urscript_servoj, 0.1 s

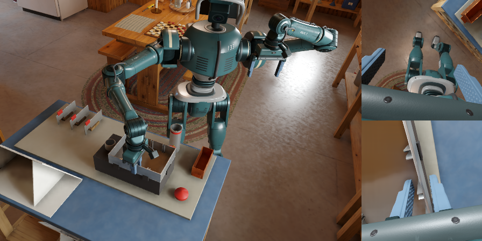R joints 84 51 -86 70 -93 87 139, 548 -379 141, 0 0 -100, 86 -50 0, 26. L joints 127 43 -84 114 129 -106 78, 317 149 418, 0 0 -100, 0 -100 0, 110. Torso joints 472. Base. Camera 1257 -388 1000, -74 17 -65, 14 99 9
servoj([1.4574, 0.8946, -1.5081, 1.2268, -1.6262, 1.5246, 2.4289]) # right
rq_move(195) # right
servoj([2.2157, 0.7455, -1.4678, 1.9833, 2.2436, -1.8437, 1.3599]) # left
rq_move(0) # left
set_torso([0.472])
set_base([0.000, 0.000, 0.0000])

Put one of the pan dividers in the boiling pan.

servoj([1.4647, 0.8964, -1.5061, 1.2293, -1.6236, 1.5350, 2.4292]) # right
set_base([0.000, 0.000, -0.0002])
